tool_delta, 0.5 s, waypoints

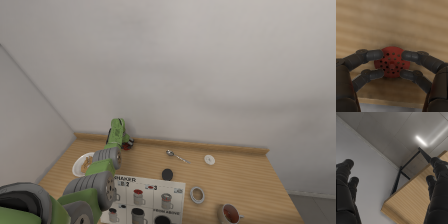R 883 544 20, 24 97 4, -81 22 -55, 126, tips 18 -74 147, 18 74 147, -18 74 147, -18 -74 147. L -335 817 513, 0 100 -4, -100 0 -3, 26, tips 18 21 130, 18 -21 131, -18 -21 131, -18 21 131. Base. Head 6 41. Camera 843, 0 66 75, 100 0 0

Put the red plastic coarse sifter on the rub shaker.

R500500500500500500500t500500500i500500500m500500500r500500500 L501501513500500500501t500501500i500500500m500500500r500500500 B500500500
